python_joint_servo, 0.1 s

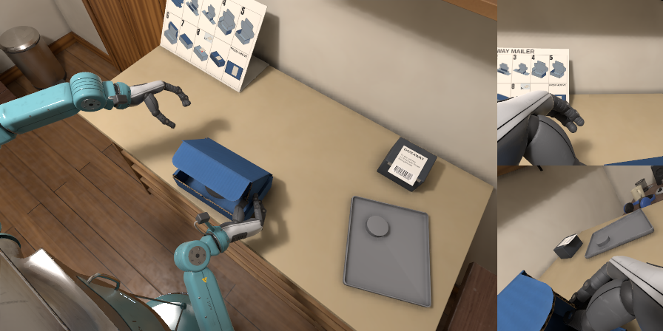R joints 21 3 -56 107 -53 -80 152, 511 -12 100, 86 43 -26, 40 -90 -16, 0, tips 17 36 125, 22 49 125, 6 51 125. L joints 45 70 -36 112 67 -43 66, 552 283 194, 21 -65 -73, -96 -27 -4, 65, tips 15 -7 125, 21 -87 125, 4 -87 125. Torso joints 291. Base. Camera 257 -188 833, 39 30 -87, 62 -79 1
right.servo_j([0.373, 0.053, -0.976, 1.859, -0.921, -1.404, 2.659])
right.gripper.move(0.000)
right.move_thumb(0.017, 0.036, 0.125)
right.move_index(0.022, 0.049, 0.125)
right.move_middle(0.006, 0.051, 0.125)
left.servo_j([0.779, 1.221, -0.624, 1.951, 1.172, -0.744, 1.147])
left.gripper.move(0.065)
left.move_thumb(0.015, -0.007, 0.125)
left.move_index(0.021, -0.087, 0.125)
left.move_middle(0.004, -0.087, 0.125)
torso.move(0.291)
base.move(0.000, 0.000, 0.000)

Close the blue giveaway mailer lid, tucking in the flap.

right.servo_j([0.373, 0.054, -0.971, 1.856, -0.904, -1.403, 2.652])
right.move_thumb(0.020, 0.055, 0.118)
right.move_index(0.020, 0.038, 0.121)
right.move_middle(0.005, 0.043, 0.121)
left.servo_j([0.983, 1.139, -0.672, 2.009, 1.191, -1.039, 0.985])
left.move_thumb(0.015, -0.007, 0.124)
